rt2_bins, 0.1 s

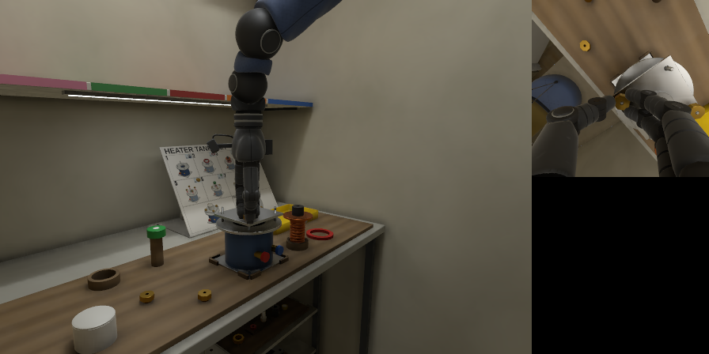R 832 -152 156, -1 0 -100, 76 -64 -1, 13, tips 0 -19 176, 15 16 177, -15 17 178. Base. Camera 369 310 344, 66 -73 -17, -74 -67 1

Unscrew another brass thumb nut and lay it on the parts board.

0 128 128 129 127 127 119 233 128 126 128 128 130 128 128 130 128 128 128 128
